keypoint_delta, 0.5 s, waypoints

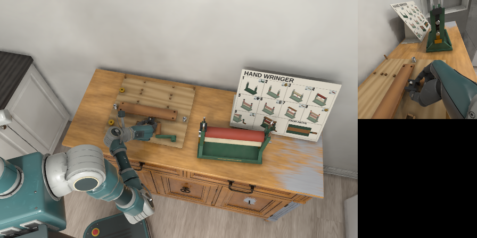R -159 1191 639, 17 65 74, 98 0 -22, 13, tips 15 27 124, 15 65 125, 6 44 66, -10 40 58, -21 40 53. Base. Camera 1256, -2 88 48, 100 2 0

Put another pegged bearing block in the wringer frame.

R564396505525507490499509490t502520493i503481493m500501497r500501498l501500499 B500500500
